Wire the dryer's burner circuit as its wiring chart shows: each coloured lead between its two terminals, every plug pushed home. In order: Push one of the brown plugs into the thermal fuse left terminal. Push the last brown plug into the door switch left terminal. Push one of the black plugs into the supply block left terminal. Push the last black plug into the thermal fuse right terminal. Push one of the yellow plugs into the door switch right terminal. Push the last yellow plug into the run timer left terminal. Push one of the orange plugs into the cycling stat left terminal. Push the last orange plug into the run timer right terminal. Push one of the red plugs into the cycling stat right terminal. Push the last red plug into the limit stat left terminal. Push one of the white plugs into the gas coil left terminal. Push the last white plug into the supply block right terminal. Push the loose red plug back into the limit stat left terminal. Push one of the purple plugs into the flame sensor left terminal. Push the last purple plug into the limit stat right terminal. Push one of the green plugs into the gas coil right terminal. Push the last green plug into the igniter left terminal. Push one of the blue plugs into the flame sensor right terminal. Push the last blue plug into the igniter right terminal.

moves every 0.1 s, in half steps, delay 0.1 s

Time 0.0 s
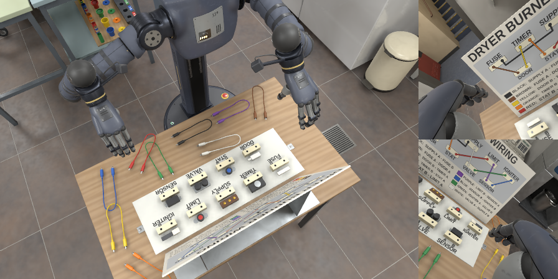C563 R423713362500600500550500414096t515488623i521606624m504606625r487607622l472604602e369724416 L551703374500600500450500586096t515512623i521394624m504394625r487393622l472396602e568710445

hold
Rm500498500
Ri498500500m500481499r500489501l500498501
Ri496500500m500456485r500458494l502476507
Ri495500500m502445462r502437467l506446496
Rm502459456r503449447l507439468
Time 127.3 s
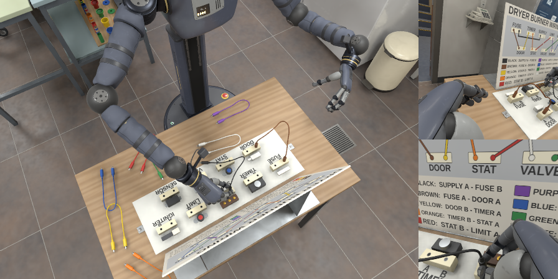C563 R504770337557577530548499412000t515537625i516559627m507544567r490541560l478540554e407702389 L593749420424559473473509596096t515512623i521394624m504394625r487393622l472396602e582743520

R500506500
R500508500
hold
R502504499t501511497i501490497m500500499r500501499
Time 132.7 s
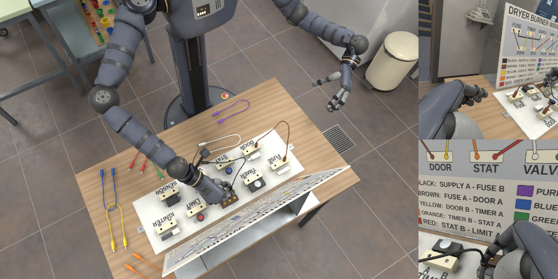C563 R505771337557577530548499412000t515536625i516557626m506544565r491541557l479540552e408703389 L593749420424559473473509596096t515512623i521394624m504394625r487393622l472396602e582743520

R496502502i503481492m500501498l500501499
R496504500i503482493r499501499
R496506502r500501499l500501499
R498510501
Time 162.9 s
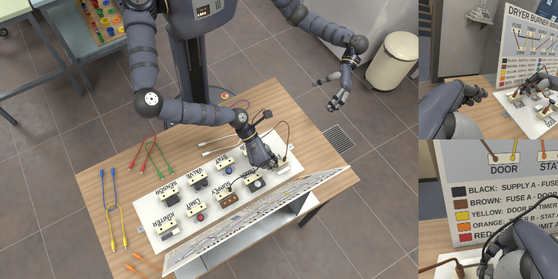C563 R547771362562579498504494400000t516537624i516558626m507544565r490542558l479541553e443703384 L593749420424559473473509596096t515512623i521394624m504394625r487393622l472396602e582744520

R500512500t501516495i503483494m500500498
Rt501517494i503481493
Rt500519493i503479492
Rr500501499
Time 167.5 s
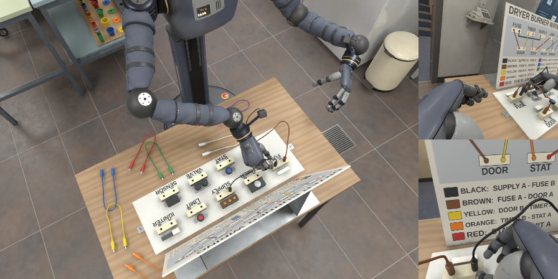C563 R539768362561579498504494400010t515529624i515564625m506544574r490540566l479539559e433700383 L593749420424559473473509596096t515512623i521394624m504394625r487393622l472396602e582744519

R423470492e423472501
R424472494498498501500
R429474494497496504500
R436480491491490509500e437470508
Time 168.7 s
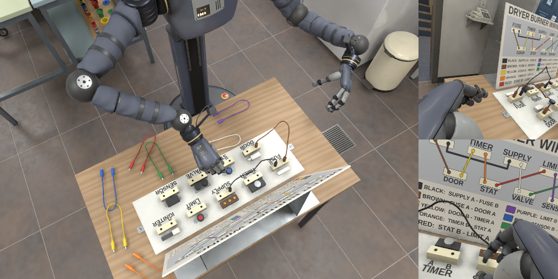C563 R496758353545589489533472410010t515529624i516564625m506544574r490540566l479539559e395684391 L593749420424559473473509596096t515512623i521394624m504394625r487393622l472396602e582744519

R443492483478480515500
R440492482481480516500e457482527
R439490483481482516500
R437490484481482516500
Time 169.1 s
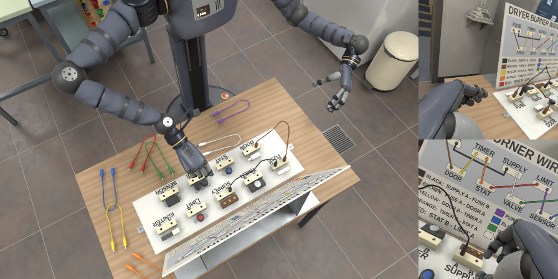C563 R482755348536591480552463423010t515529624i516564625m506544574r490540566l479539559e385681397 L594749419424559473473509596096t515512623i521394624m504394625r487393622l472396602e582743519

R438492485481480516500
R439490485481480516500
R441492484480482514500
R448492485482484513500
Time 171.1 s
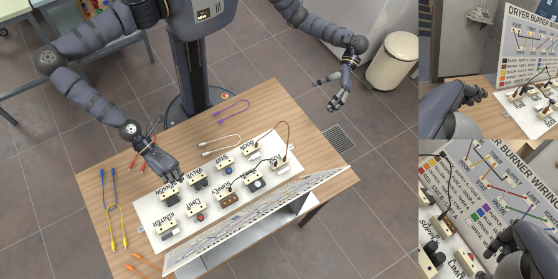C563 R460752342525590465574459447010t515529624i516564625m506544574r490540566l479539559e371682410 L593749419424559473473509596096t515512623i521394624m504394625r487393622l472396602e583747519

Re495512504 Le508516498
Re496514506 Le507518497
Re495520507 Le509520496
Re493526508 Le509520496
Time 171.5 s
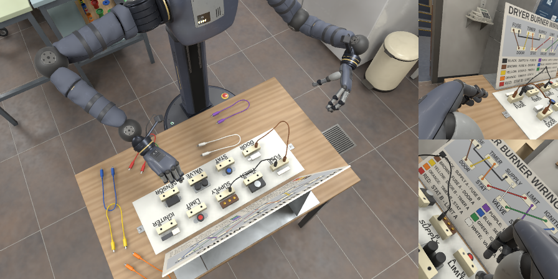C563 R460752342525590465574459447010t515529624i516564625m506544574r490540566l479539559e370685411 L593749419424559473473509596096t515512623i521394624m504394625r487393622l472396602e585751519

Re492530511 Le509520496
Re492532511 Le511520495
R502498499e492534511 Le511520495
Re494536510 Le511520495
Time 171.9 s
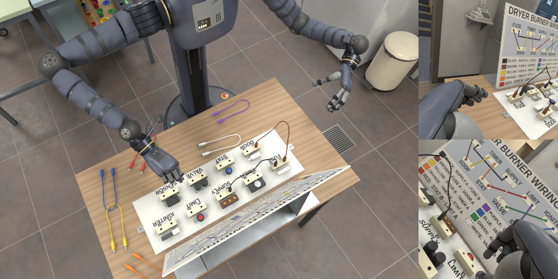C563 R460752341525590465574459447010t515529624i516564625m506544574r490540566l479539559e368692414 L593749420424559473473509596096t515512623i521394624m504394625r487393622l472396602e587755518

R500500500e494534510 Le511520495
Re494534510 Le510520493
Re495534507 Le510520493
Re495534507 Le511518495
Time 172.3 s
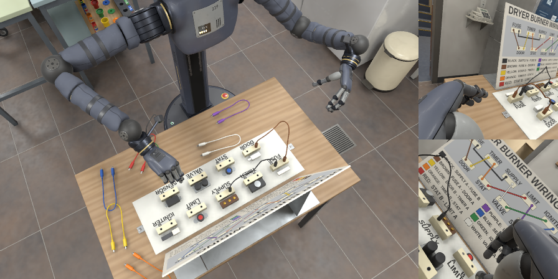C563 R460752341525591465574459447010t515529624i516564625m506544574r490540566l479539559e367700416 L593749419424559473473509596096t515512623i521394624m504394625r487393622l472396602e589760517

Re496532506 Le511518495
Re496530506 Le510516493
Re497528504 Le508516494
Re497526504 Le508514494
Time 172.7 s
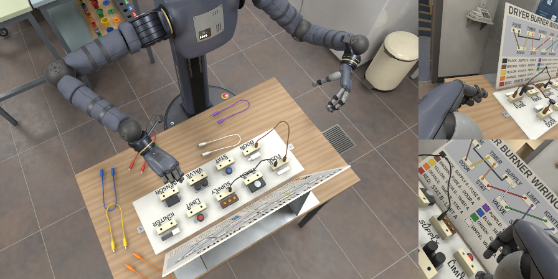C563 R460752341525590465574459447010t515529624i516564625m506544574r490540566l479539559e366706417 L593749420424559473473509596096t515512623i521394624m504394625r487393622l472396602e591763516

Re499522503 Le508514494
Re499520503 Le506512495
Re498518501 Le506510495
R500500500
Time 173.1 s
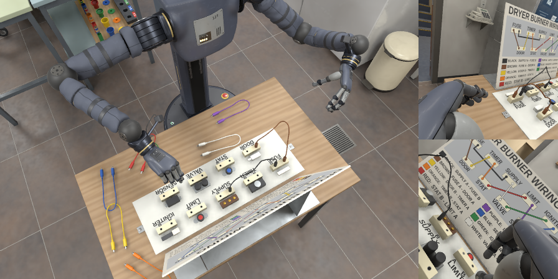C563 R460752341525590465574459447010t515529624i516564625m506544574r490540566l479539559e366711417 L593749419424559473473509596096t515512623i521394624m504394625r487393622l472396602e592766515

Re500512500 Le505506496
hold
L500502500
hold
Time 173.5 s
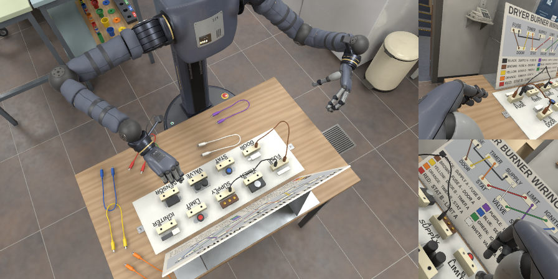C563 R460752341525590465574459447010t515529624i516564625m506544574r490540566l479539559e366712417 L593749419424559473473509596096t515512623i521394624m504394625r487393622l472396602e593767515

hold
hold
R489506492495496504500
R478510482491492509500
R464512471485486511500
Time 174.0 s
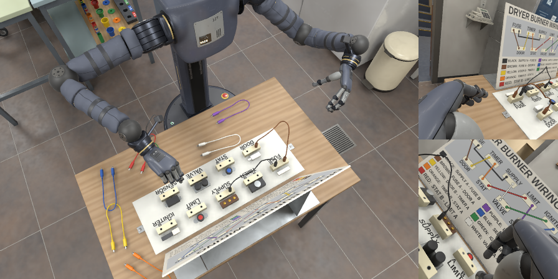C563 R458753340523590463577460450010t515529624i516564625m506544574r490540566l479539559e366713418 L594749419424559473473509596096t515512623i521394624m504394625r487393622l472396602e593767515

R453514462482484513500
R449518458481482516500
R448520456480482518500
R449518458479482517500
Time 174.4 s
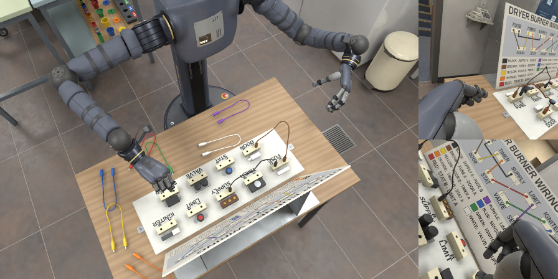C563 R449756332519587455585463464010t515529624i516564625m506544574r490540566l479539559e365713418 L593749419424559473473509596096t515512623i521394624m504394625r487393622l472396602e593767515

R449516462479480517500
R447514463479480517500
R446514461479482517500
R447516459479482517500
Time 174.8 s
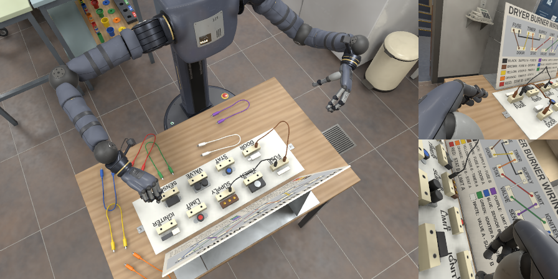C563 R436760322516581444594470483010t515529624i516564625m506544574r490540566l479539559e366713418 L593749419424559473473509596096t515512623i521394624m504394625r487393622l472396602e593767515

R448518461480482518500e509496487
R448520461480482518500
R447520459479482517500e515500480 Le500502500
R448516456479480517500
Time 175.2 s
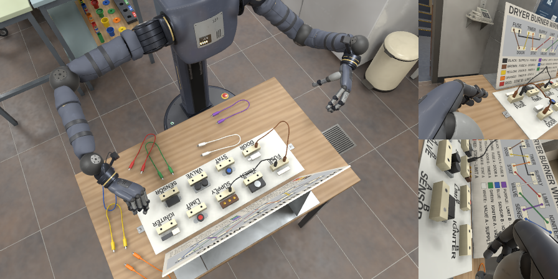C563 R426763314514575436598479497010t515529624i516564625m506544574r490540566l479539559e368711414 L593749419424559473473509596096t515512623i521394624m504394625r487393622l472396602e593768514

R443524454478480519500
R451526457483484515500e524508471 Le500498500
R464522466489490510500
R469524473492492506500
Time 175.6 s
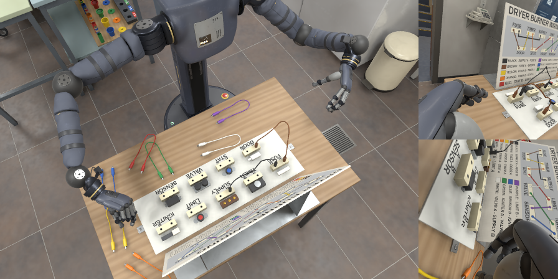C563 R415768305515568428599491512010t515529624i516564625m506544574r490540566l479539559e373713408 L593749419424559473473509596096t515512623i521394624m504394625r487393622l472396602e593767514

R470520474492494506500
R469526477494496505500
R471524476494496505500
R472524478495496504500
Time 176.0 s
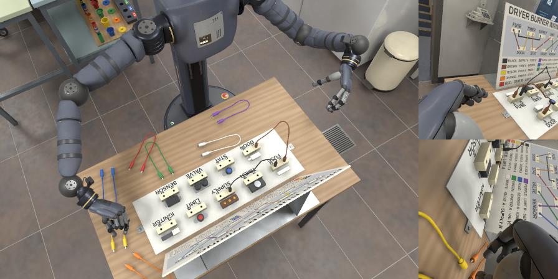C563 R409772299516564425599495517010t515529624i516564625m506544574r490540566l479539559e377718404 L593749419424559473473509596096t515512623i521394624m504394625r487393622l472396602e593767515

R474520479495496504500
R478518482495496504500
R480514485495496504500e527528483
R483510488497498504500
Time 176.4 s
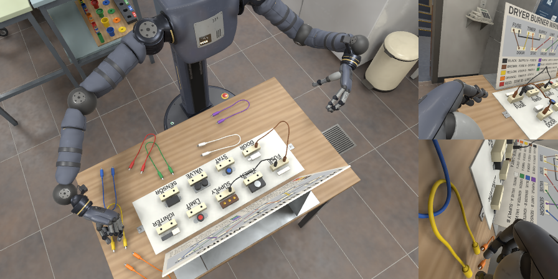C563 R405776296516563424598498520010t515529624i516564625m506544574r490540566l479539559e384724399 L593749419424559473473509596096t515512623i521394624m504394625r487393622l472396602e593767515

R485512492
R493506495498500501500
hold
hold
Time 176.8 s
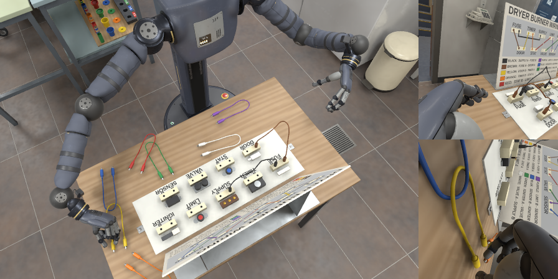C563 R402778294516562423598500520010t515529624i516564625m506544574r490540566l479539559e386726397 L593749419424559473473509596096t515512623i521394624m504394625r487393622l472396602e593767515

hold
R502504499
R503510501
R504512500
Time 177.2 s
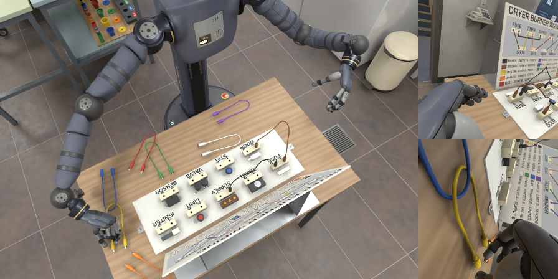C563 R402779294516562423598500520010t515529624i516564625m506544574r490540566l479539559e387726397 L593749419424559473473509596096t515512623i521394624m504394625r487393622l472396602e593767515

R503510501e501512502
R503510501
R501508502
R501504502
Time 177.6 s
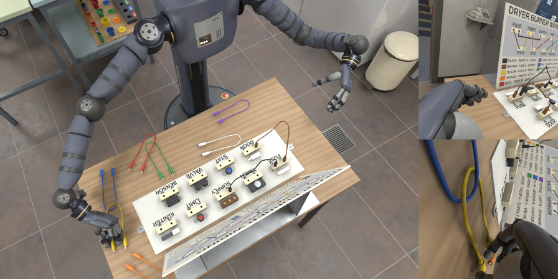C563 R403781294516562423598500520010t515529624i516564625m506544574r490540566l479539559e387728397 L593749419424559473473509596096t515512623i521394624m504394625r487393622l472396602e593768514

hold
hold
Rt501505500i500498501
Ri500497501
Rt500505500i500496500
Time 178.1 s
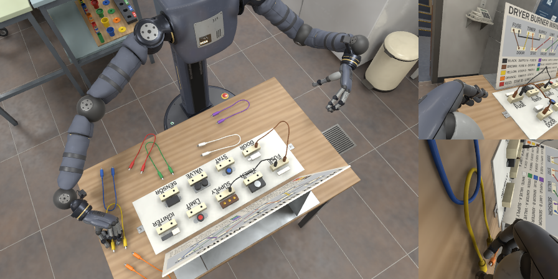C563 R403781294516562423598500520007t515531625i515563626m506544574r490540566l479539559e387728397 L593749419424559473473509596096t515512623i521394624m504394625r487393622l472396602e593767514

R500500500t500505500i501493500
Rt500505500i501494500
Rt500505500
Rt500504498i500495498
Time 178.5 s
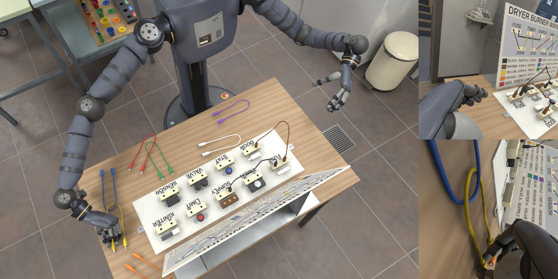C563 R403781294516562423598500520001t515535625i516559627m506544574r490540566l479539559e387728397 L593749419424559473473509596096t515512623i521394624m504394625r487393622l472396602e593767514

Rt501506497i501493497m500500497r500500497l500500498
Rt501504498i501495498
Rm500500497l500500497
Rm500500497r500500498
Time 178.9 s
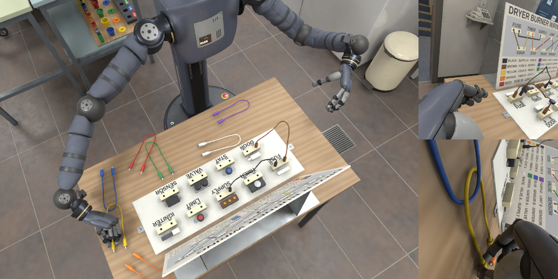C563 R403781294516562423598500520001t515535624i516558626m506544571r490540563l479539557e387728397 L593749419424559473473509596096t515512623i521394624m504394625r487393622l472396602e593767514

R500500500m500500497r500501498l500501498
R500492500
R500484500
R500480500e492498506
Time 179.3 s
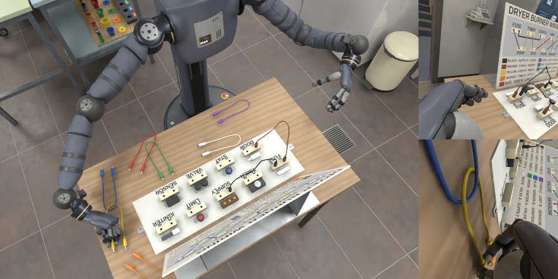C563 R403780294516562423598500520001t515535624i516558626m506544569r491541561l479540555e386727398 L593749419424559473473509596096t515512623i521394624m504394625r487393622l472396602e593768514

R501480502
R501482502
R500482500
hold
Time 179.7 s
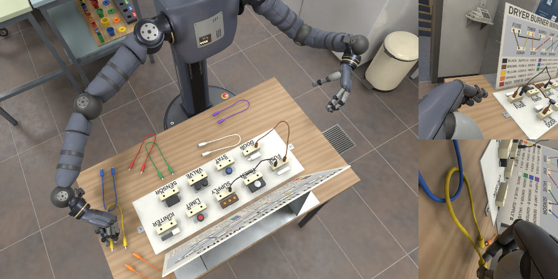C563 R403776294516562423598500520001t515535624i516558626m506544569r491541561l479540555e384726399 L593749419424559473473509596096t515512623i521394624m504394625r487393622l472396602e593767514

hold
hold
R499490503
R498478505e487498511
R499466507
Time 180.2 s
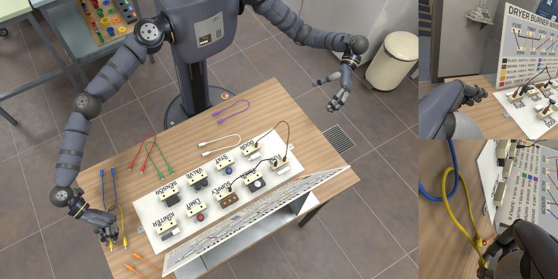C563 R403773295516562423598500520001t515535624i516558626m506544569r491541561l479540555e383726400 L593749419424559473473509596096t515512623i521394624m504394625r487393622l472396602e593767515

R500458509
R501452511e476486518
R502452513
R501454511
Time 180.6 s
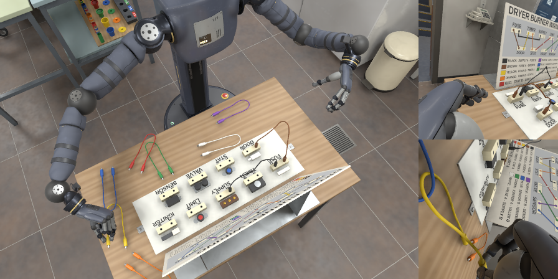C563 R403765297516562423598500520001t515535624i516558626m506544569r491541561l479540555e378723404 L593749419424559473473509596096t515512623i521394624m504394625r487393622l472396602e593767515

R502452508
R503454510
R499452512
R497452512
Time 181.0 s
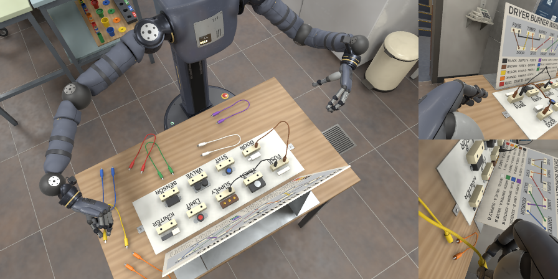C563 R403755299516562423598500520001t515535624i516558626m506544569r491541561l479540555e375719407 L593749419424559473473509596096t515512623i521394624m504394625r487393622l472396602e593767515

R496454515
R498454514
R500454513
R500452513
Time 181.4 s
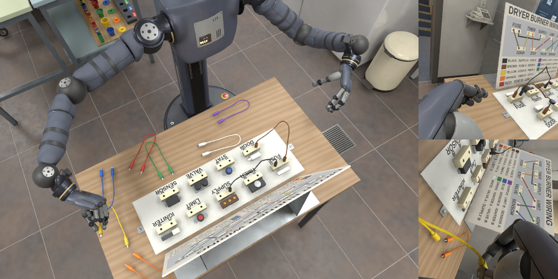C563 R403745302516562423598500520001t515535624i516558626m506544569r491541561l479540555e372716409 L593749419424559473473509596096t515512623i521394624m504394625r487393622l472396602e593767515

R498454514
R498460514
R499466512
R502474508
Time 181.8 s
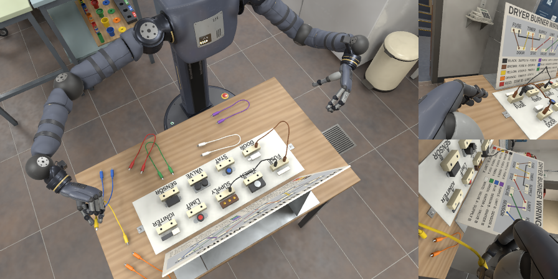C563 R402736305516562423598500520001t515535624i516558626m506544569r491541561l479540555e370713412 L593749419424559473473509596096t515512623i521394624m504394625r487393622l472396602e593767515

R503482505
R501490502
hold
R500498500r499500499
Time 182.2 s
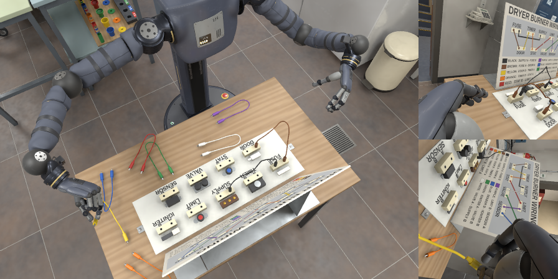C563 R402733305516562423598500520000t516539623i517554625m506544568r491541561l479540555e370713412 L593749419424559473473509596096t515512623i521394624m504394625r487393622l472396602e593767515

Rt500502499i500498499m500500499
Rt499501501i499498501m500500506r500499505l500499505
hold
Ri500498500
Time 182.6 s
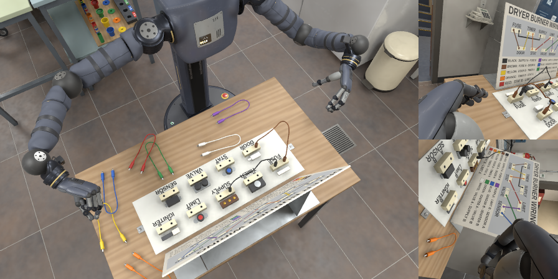C563 R403732305516562423598500520000t515539624i516553626m506544573r490540565l478539559e370713412 L593749419424559473473509596096t515512623i521394624m504394625r487393622l472396602e593767515

Rt500504500
Rt500503499i500496499
Rt501507498i501492498m500500498r500500498l501500498
Rt501508497i502489497m500500497r500500497l501500497
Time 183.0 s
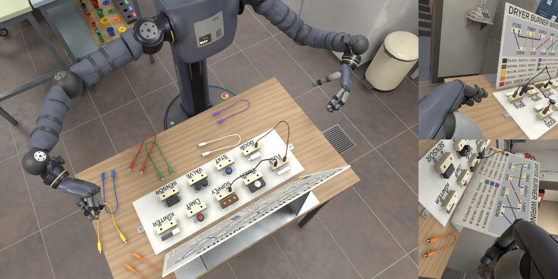C563 R403733305516562423598500520000t515540624i517552626m506544574r490540566l479539560e370713412 L593749419424559473473509596096t515512623i521394624m504394625r487393622l472396602e593767515

Rm500500497r500500498l501500498
R496510497t501506498i501493498r500500499
R493528495501504497500t500499499i499502499m500500501r500500501l500500501
R486548489503508492500t500491500i498513501m500500503r500500502l500500502
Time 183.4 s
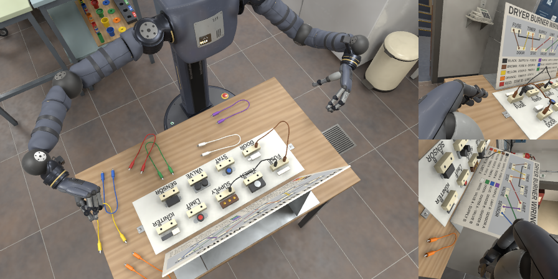C563 R402735305516562423598499519000t515539624i517550625m506544571r490540564l479539558e370713412 L593749419424559473473509596096t515512623i521394624m504394625r487393622l472396602e593767515

R479564484504512489500t500490500i498514500
R476572478504514489500i498513500
R477574475504514489500i499506499
R476572474503514488500i500502500
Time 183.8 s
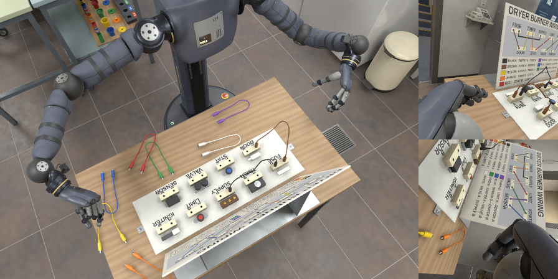C563 R398748301514563423599492511009t515530624i515564626m506544574r490540566l479539559e371717410 L593749419424559473473509596096t515512623i521394624m504394625r487393622l472396602e593767515

R476574474503516488500
R476574474502514490500
R477570475502514490500
R485558483503510492500
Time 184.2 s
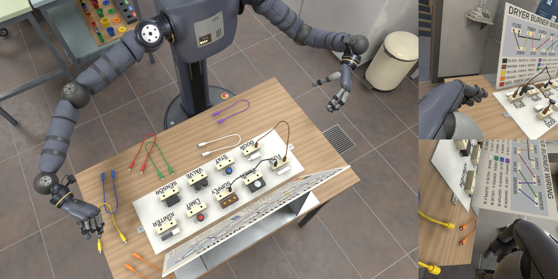C563 R392765295511563423598482499010t515529624i515564625m506544574r490540566l479539559e377725405 L593749419424559473473509596096t515512623i521394624m504394625r487393622l472396602e593767515

R492542493e521532488
R499532498500502500500
R500530500500502500500
R501526497e519522493
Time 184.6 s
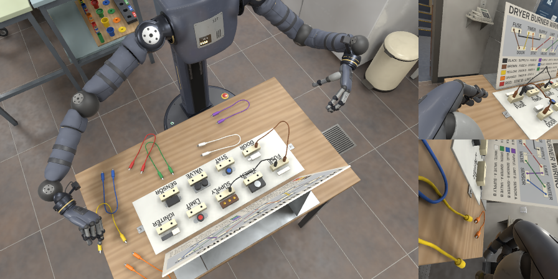C563 R391773294511564424598480497010t515529624i515564625m506544574r490540566l479539559e381731403 L593749419424559473473509596096t515512623i521394624m504394625r487393622l472396602e593768514

R500522496500502500500
R500520496
R499514498
hold
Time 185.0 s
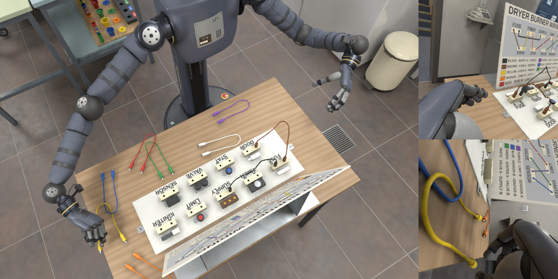C563 R391777293510564423598480496010t515529624i515564625m506544574r490540566l479539559e384734401 L593749419424559473473509596096t515512623i521394624m504394625r487393622l472396602e593767515

R498502501
hold
hold
hold
R503504501
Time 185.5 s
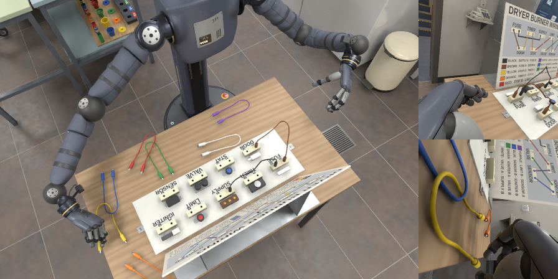C563 R391778293510564423598480496010t515529624i515564625m506544574r490540566l479539559e384734401 L593749419424559473473509596096t515512623i521394624m504394625r487393622l472396602e593767514

R503510501
R503512501e510516497
R503512501
R501512502
